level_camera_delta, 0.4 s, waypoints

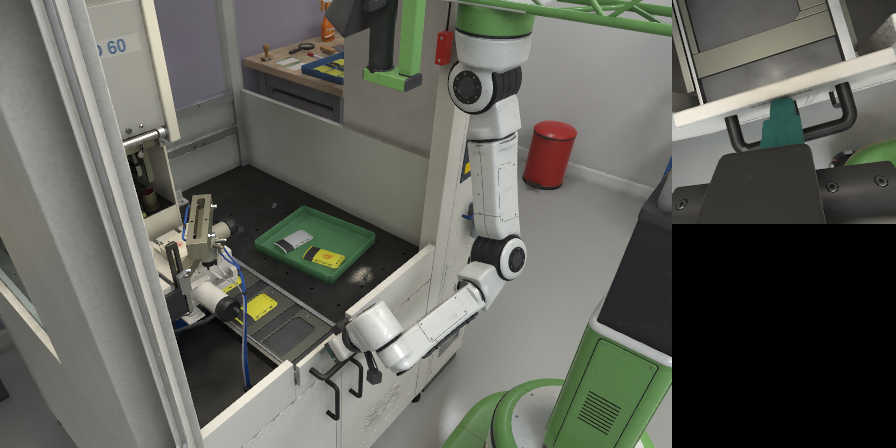R -8 901 781, -37 82 43, 75 0 66, 0. Camera 962, 0 57 82, 100 0 0

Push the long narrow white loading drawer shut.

R521465481500500500540
